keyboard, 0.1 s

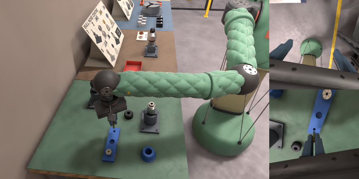R -92 593 440, 0 100 0, -91 0 -40, 6. L 678 398 405, 0 100 0, -94 0 35, 110. Camera 677, -1 69 73, 100 1 0

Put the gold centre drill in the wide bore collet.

R> d2 r8 x6
